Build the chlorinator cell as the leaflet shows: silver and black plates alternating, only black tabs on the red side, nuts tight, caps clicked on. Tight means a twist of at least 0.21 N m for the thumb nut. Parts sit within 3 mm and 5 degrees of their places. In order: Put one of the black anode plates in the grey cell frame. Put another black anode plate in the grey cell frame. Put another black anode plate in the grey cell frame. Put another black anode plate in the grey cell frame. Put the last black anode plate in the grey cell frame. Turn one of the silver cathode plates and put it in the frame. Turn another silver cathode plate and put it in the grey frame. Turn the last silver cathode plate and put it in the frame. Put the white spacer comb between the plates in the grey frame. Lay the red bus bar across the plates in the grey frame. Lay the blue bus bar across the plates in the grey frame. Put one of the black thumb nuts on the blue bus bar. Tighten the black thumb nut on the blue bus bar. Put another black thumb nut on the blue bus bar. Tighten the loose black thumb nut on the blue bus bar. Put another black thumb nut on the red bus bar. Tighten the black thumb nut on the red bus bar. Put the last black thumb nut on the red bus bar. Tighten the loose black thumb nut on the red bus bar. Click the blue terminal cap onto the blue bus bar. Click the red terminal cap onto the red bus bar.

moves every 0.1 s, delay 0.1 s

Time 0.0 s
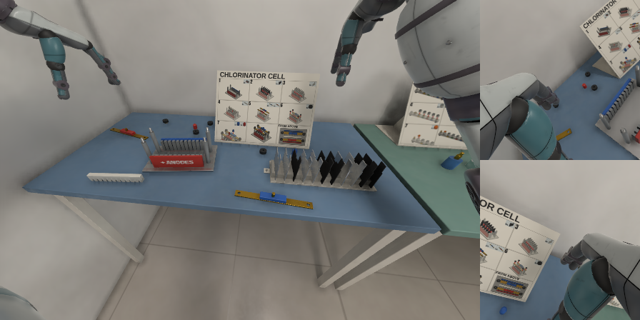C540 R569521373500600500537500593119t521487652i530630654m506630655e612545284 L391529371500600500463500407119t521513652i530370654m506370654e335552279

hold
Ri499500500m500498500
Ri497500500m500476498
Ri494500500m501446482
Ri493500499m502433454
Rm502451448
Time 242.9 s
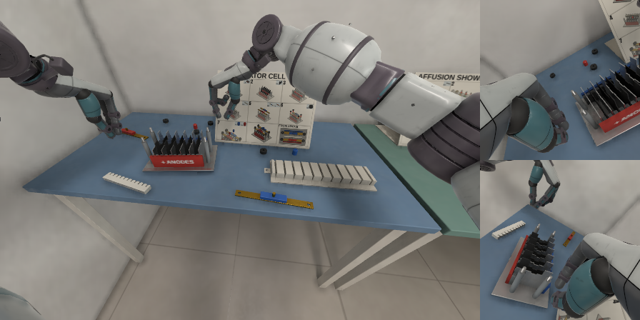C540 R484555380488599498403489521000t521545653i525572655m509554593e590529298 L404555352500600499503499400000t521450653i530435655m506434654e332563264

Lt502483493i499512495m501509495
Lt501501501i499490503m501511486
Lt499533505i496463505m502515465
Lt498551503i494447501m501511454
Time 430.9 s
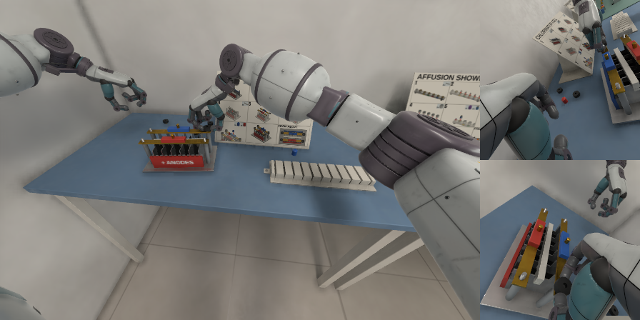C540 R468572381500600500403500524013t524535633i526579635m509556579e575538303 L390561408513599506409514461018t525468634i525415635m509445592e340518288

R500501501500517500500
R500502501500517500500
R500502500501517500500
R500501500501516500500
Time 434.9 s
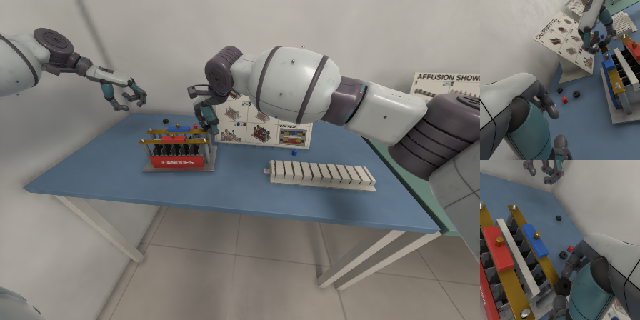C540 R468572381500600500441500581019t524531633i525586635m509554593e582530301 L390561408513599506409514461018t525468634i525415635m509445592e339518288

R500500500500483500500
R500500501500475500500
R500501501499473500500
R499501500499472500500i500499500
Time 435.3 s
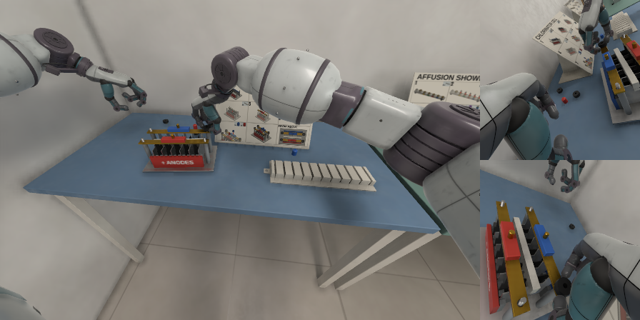C540 R468572382500600500423500564020t524531633i525587635m509554593e582533301 L390561408513599506409514461018t525468634i525415635m509445592e339518288

R499501499499470500500
R500499499500502500500
Ri501495499
R500497497i501496499
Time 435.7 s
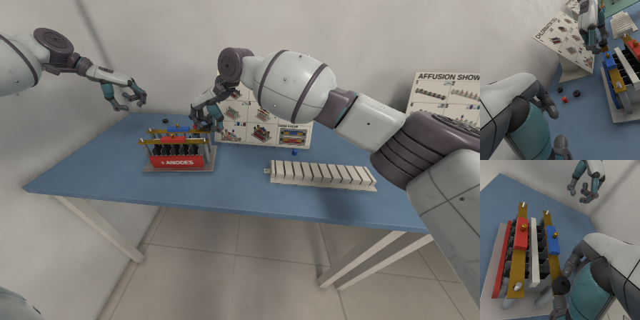C540 R469572382500600499415500552020t524531633i525587635m509554593e579537301 L390562408513599506409514461018t525468634i525415635m509445592e340517288

Ri500498500
Ri501497499
R499500499500501500500i501497499
R499500498500507500500i501497499
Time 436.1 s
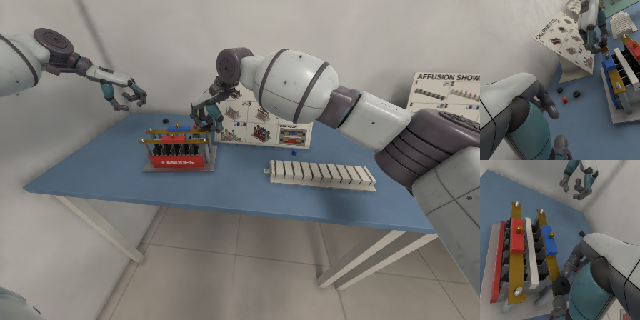C540 R469572382500600499416500554019t524531633i525586636m509554593e580536301 L390561408513599506409514461018t525468634i525415635m509445592e339518288

R500500498500514500500
R500499498500519500500i500497499
R500499499501520500500e504485499
R499500500501521500500
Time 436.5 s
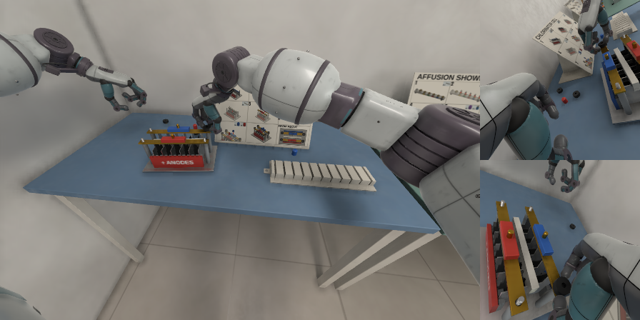C540 R469572382500600499428500570018t524531633i526584635m509554593e581534301 L390561408513599506409514461018t525468634i525415635m509445592e339518288

R500500500501520500500i500501500
R500500500500514500500i500502500
hold
hold
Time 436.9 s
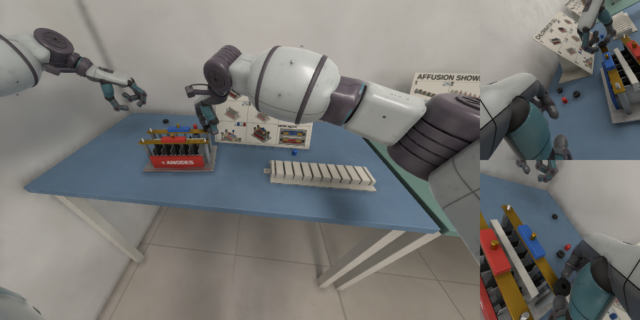C540 R469572382499600500446500584019t524530633i526585635m509554593e582530301 L390561408513599506409514461018t525468634i525415635m509445592e340518288

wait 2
Rt500504501i500496501
hold
Rt500499500i500495500
Ri501495500
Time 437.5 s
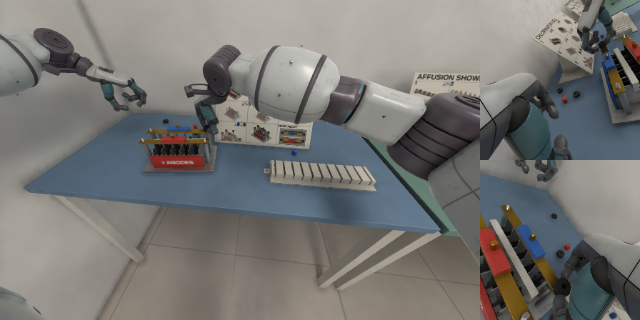C540 R469572382500600500446500584016t524532634i526583636m509554593e582530301 L390561408513599506409514461018t525468634i525415635m509445592e339518288

Ri501495500
Ri500498500
Rt501502500i500499499m500500499
R500501499t501505499i501497498m500500496
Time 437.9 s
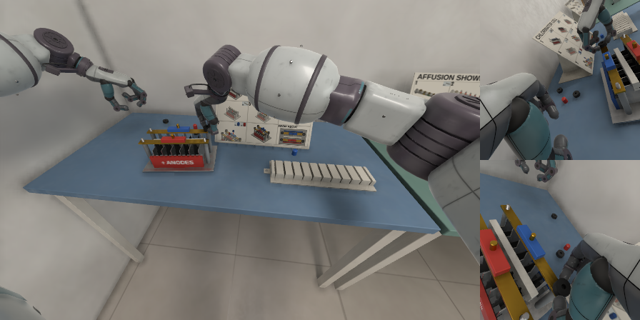C540 R469572382500600500446500584016t524530633i526578636m509554593e582530301 L390561408513599506409514461018t525468634i525415635m509445592e340518288

R500502500t501507498i501495497
R500502500m500500496
R499502500t501506498i501494498m500500496
R499502500m500500496
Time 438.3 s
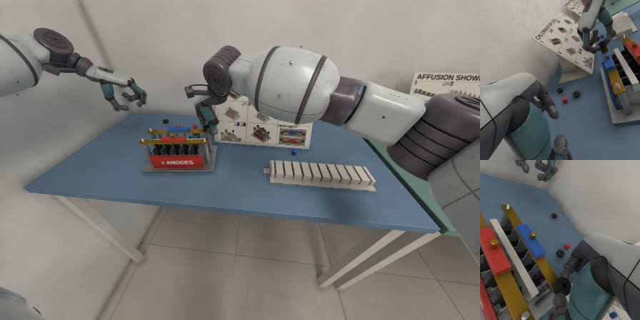C540 R469572382499600500446500584013t524534633i526579635m509554588e582530301 L390561408513599506409514461018t525468634i525415635m509445592e339518288

Rt500505498m500500496
R500502500m500500496
hold
Rm500500496
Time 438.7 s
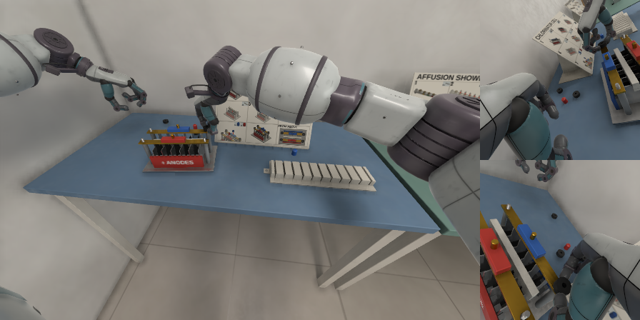C540 R469572382499600500446500584012t524534633i527579635m509555583e582530301 L390561408513599506409514461018t525468634i525415635m509445592e339518288

hold
hold
Rm500501498
hold
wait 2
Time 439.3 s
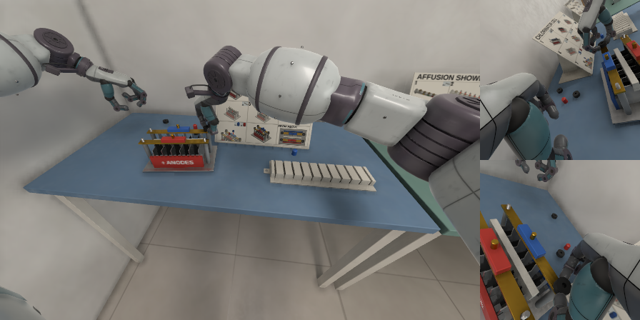C540 R469572382499600500446500584013t524534633i527579635m509556578e582530301 L390561408513599506409514461018t525468634i525415635m509445592e339518288

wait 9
R500503500500502499500
R500502500500506499500
R500502500500510499500
R500502500500512500500
R500502500500512500500
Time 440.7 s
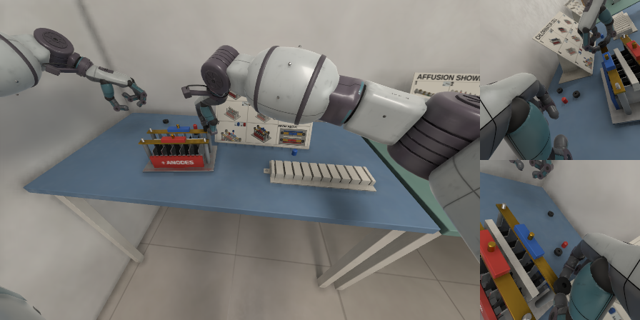C540 R469572382500600500453500588012t523535633i527579635m509556578e581529301 L390561408513599506409514461018t525468634i525415635m509445592e339518288

R500502500500512500500
R499502500500512499500
R499502500500511499500
R499502500500511500500
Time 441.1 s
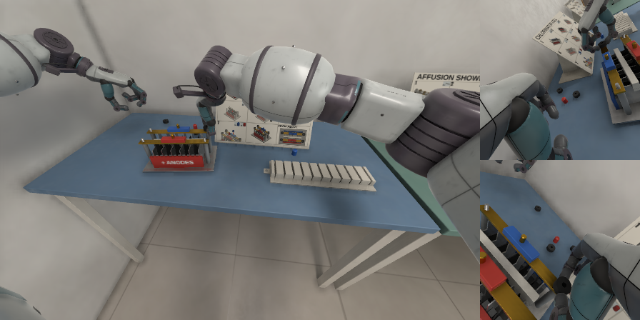C540 R469572381500600500468500595012t522535633i527579635m509556578e580528302 L390561408513599506409514461018t525468634i525415635m509445592e339518288

R499502500500512500500
R499502500500512499500
R500502500500512499500
R500502500500512500500t504504499
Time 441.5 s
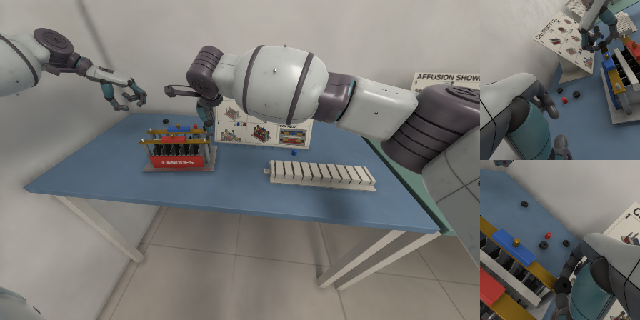C540 R469572381500600500483500598012t522535633i527578635m509556578e577527303 L390561408513599506409514461018t525468634i525415635m509445592e339518288

R500502500500513500500
R499502500499513499500
R499502500500511499500
R500501500500508499500
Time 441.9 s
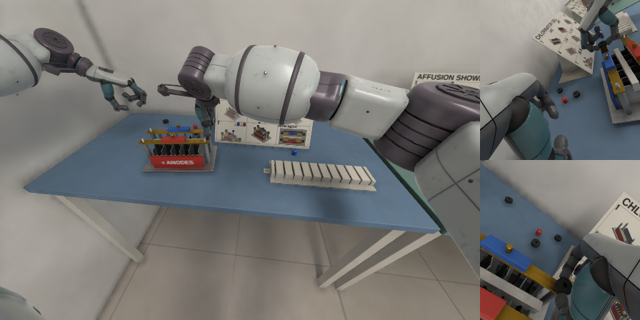C540 R469573381500600500499500600011t521535633i527578635m509556578e574526304 L390561408513599506409514461018t525468634i525415635m509445592e339518288

R500501500500506500500
R500502500500505500500
R500502500500505500500
R500502500500505499500
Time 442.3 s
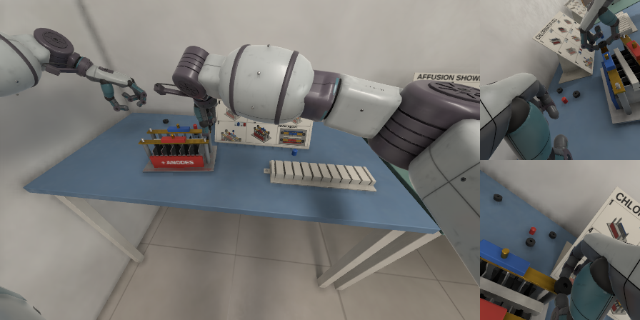C540 R469573381500600500508500600012t521535633i527578635m509556578e572526304 L390561408513599506409514461018t525468634i525415635m509445592e340518288

R500502500500505499500
R500501500500504500500t506504498i500494498
R500501500500504500500
R500502500500505500500
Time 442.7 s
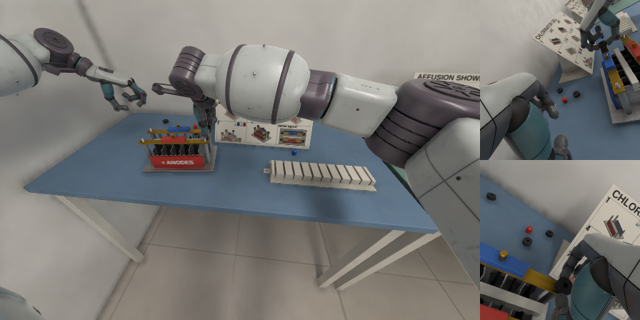C540 R469573381500600500513500599012t522535633i527578635m509556578e571525304 L390561408513599506409514461018t525468634i525415635m509445592e340518288

R499502500500505500500
R499502500500505500500
R500501500500505500500
R500501500500505500500
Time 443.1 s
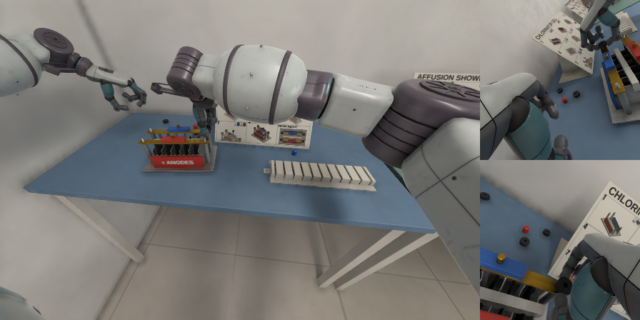C540 R469573381500600500518500598012t523535633i527579635m509556578e569526305 L390561408513599506409514461018t525468634i525415635m509445592e339518288

R500502500499505499500
R499502500499505499500
R500500500500500500500
hold
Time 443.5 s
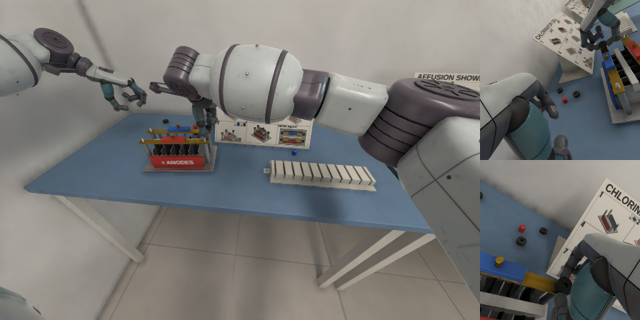C540 R469573381500600500524500597012t523535633i527579635m509556578e567525305 L390561408513599506409514461018t525468634i525415635m509445592e339518288

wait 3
Rt503503499i500495499
Rt501501500i500498500
Rt500499500i501500500
Ri500501500
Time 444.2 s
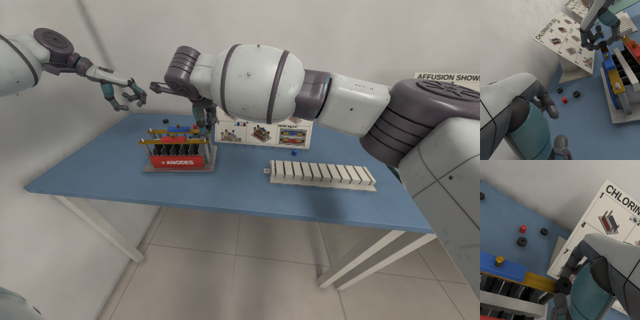C540 R469572381500600500522500598013t523535634i526579635m509556578e568525305 L390561408513599506409514461018t525468634i525415635m509445592e339518288

Rt501499500
Rt501499500i500501500
Rt501497500i500502499
Rt501495499i500504499
Ri499504500
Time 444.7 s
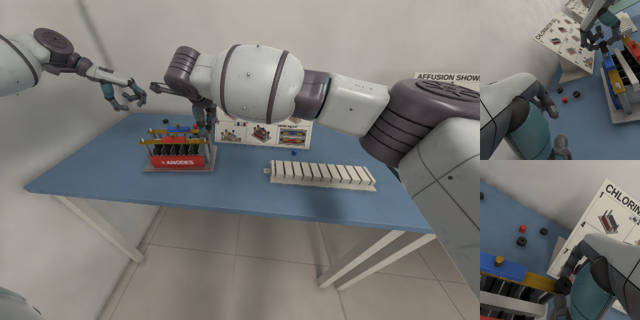C540 R469573381500600500522500598017t523532633i527582635m509556578e568525305 L390561408513599506409514461018t525468634i525415635m509445592e339518288

Rt500499500m500499504
Rt500501501m500499508
Rm500498509
Rt500501500m500500509
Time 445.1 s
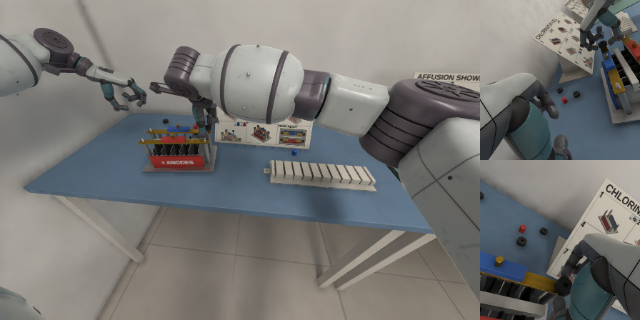C540 R469573381500600500522500597020t524530633i526585635m509554584e568526305 L390561408513599506409514461018t525468634i525415635m509445592e339518288

Rm500500506
Rm500501504
hold
Rm500500501
Rm500500501
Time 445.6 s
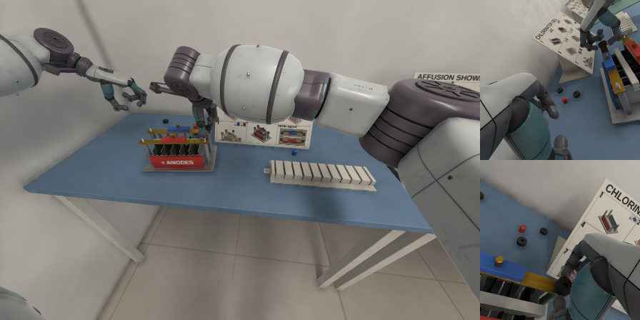C540 R469573381500600500522500597019t524530633i526585635m509554592e568525305 L390561408513599506409514461018t525468634i525415635m509445592e339518288

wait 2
R500499500
R500498500
R500497500
R500497500
hold
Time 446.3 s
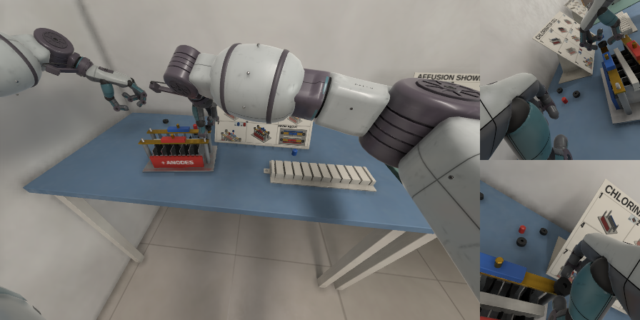C540 R469572381500600500522500597019t524530633i526585635m509554593e568525305 L390561408513599506409514461018t525468634i525415635m509445592e339518288

hold
hold
Rt500504500i500497500
Rt500505500i500495500
hold
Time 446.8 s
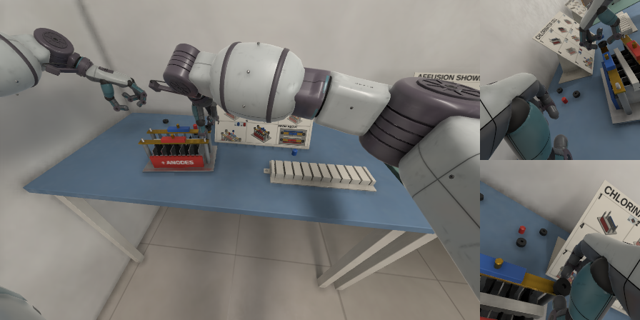C540 R469571381500600500522500597017t524532633i526584635m509554593e568525305 L390561408513599506409514461018t525468634i525415635m509445592e339518288

Rt500498500i500495500
Rt501500499i501498499
Rt501507497i501492497m500500497
Rt501512496i502490495m500499496
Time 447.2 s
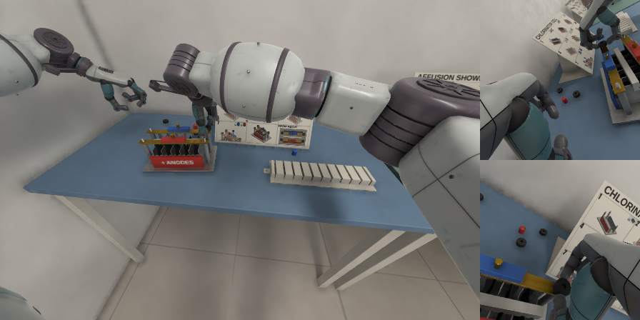C540 R469571381500600500522500597014t524532633i526580635m509554593e568525305 L390561408513599506409514461018t525468634i525415635m509445592e339518288

Rt501507498i501494498
Rt501507498i501493498m500500496
Rt501508498i501492498m500500496
Ri501492497m500500496
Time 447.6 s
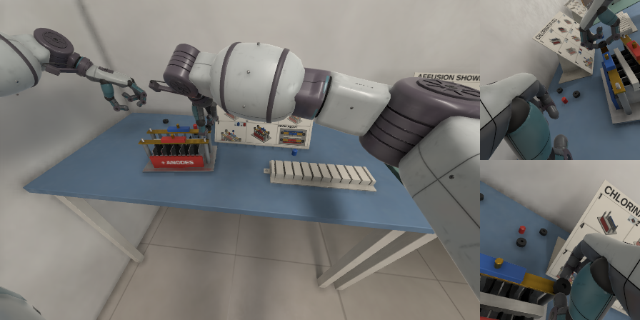C540 R469571381500600500522500598012t524535633i526579635m509554587e568525305 L390561408513599506409514461018t525468634i525415635m509445592e339518288

Rt501509497i502490496m500500496
Rt501511496i502489495m500500496
Rt502513495i503487494m500500496
Rt502515494i502486493m500500497
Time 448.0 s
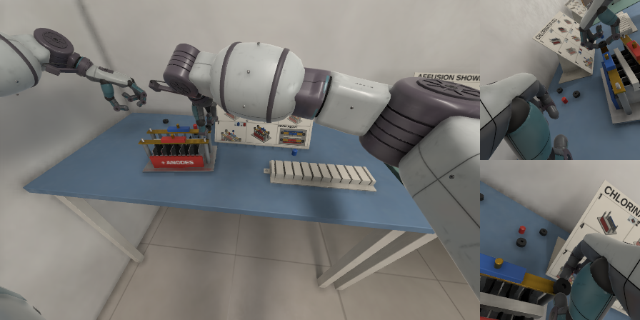C540 R469571381500600500522500598011t524535633i526579635m509554582e568525305 L390561408513599506409514461018t525468634i525415635m509445592e339518288

Rt502516493i502484492m500501498
Rm500501498
Rm500502498
Ri503485493
R500500500500501500500
R500499500500503500500
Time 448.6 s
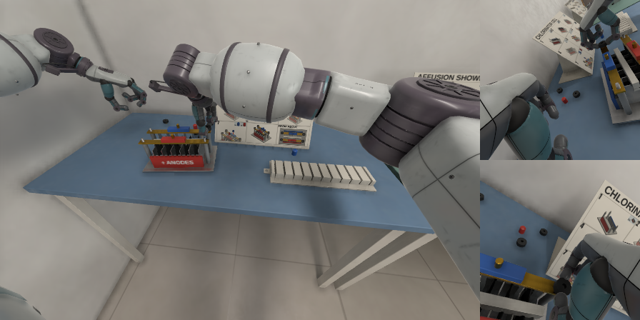C540 R469572381500600500522500598012t523535633i526578635m509556578e568525305 L390561408513599506409514461018t525468634i525415635m509445592e339518288

R500499500500504500500
R500500500500504500500
R500500500500504500500
R500500500500505500500
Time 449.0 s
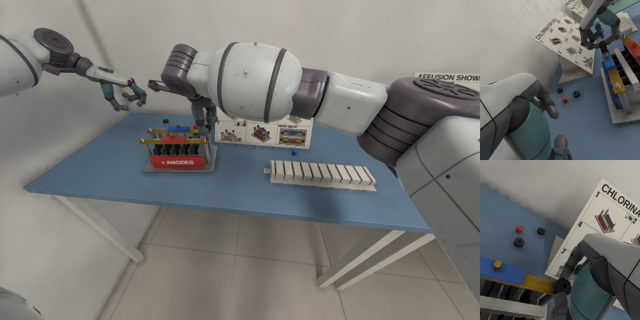C540 R469572381500600501527499596012t523536633i527579635m509556578e567525305 L390561408513599506409514461018t525468634i525415635m509445592e340518288

R500500500500505500500e495495501
R500500500499505500500e495490500
R501500500499505500500e496487500
R501500500500505500500e496487500
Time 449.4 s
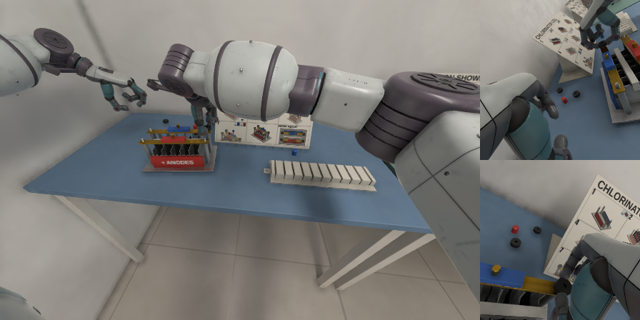C540 R469572381500600500533500594012t522536633i527579635m509556578e566524305 L390561408513599506409514461018t525468634i525415635m509445592e340518288

R501500500500504500500t505515494
R501499500500503500500
hold
R501500500500502500500
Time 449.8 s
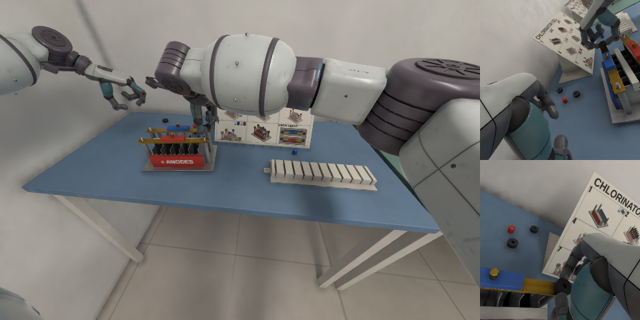C540 R469570380500600500537500593012t522535633i527579635m509556578e564519305 L390560407513599506409514461018t525468634i525415635m509445592e339517288

hold
R501500500500502500500
R501500500500502500500
R501500500500503500500
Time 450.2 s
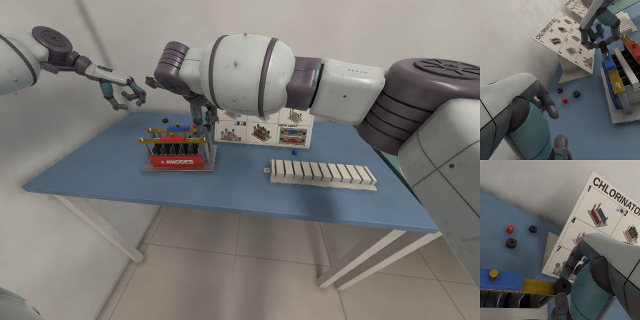C540 R469570380500600501538500592012t522535633i527579635m509556578e564519305 L390560407513599506409514461018t525468634i525415635m509445592e339517288

hold
R501500500500502500500
R501500500500502500500t506516493
hold
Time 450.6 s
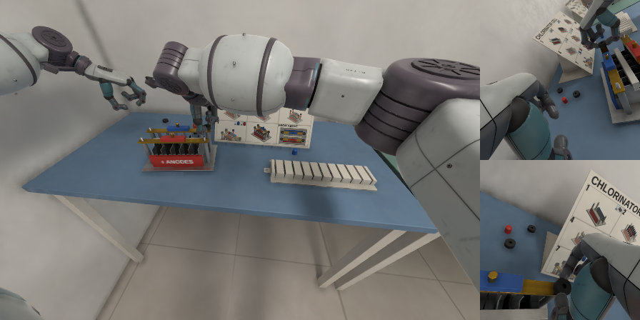C540 R469570380500600501540500592012t522535633i527579635m509556578e563519305 L390560407513599506409514461018t525468634i525415635m509445592e339517288

R501500500500503500500
R500500500500504500500e496496500
R500500500500504500500
R500500500500503500500
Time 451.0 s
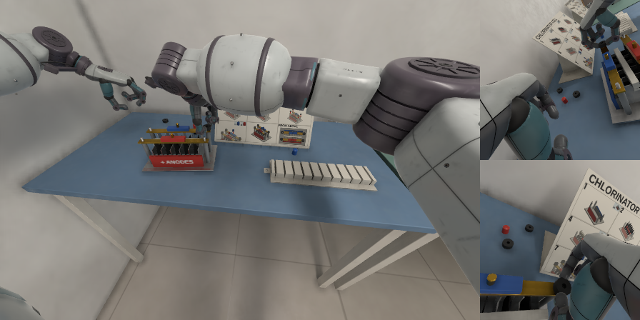C540 R469571380500600501543499590012t523535633i527579635m509556578e562519306 L390561408513599506409514461018t525468634i525415635m509445592e339518288

R500500500499503500500
hold
R500500500500502500500
hold
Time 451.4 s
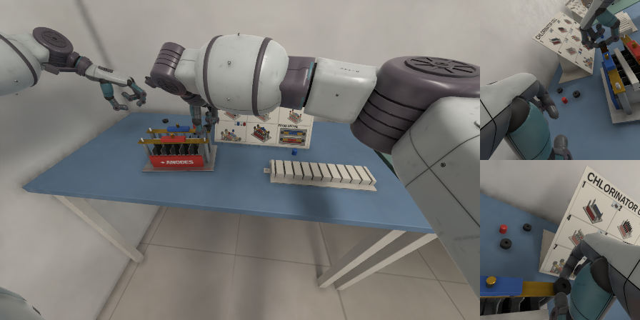C540 R469571380500600500546500589012t523535633i527579635m509556578e561518306 L390561408513599506409514461018t525468634i525415635m509445592e339518288

R500500500500503500500
R500500500500504500500
R499500500500504500500
R499500500500505500500
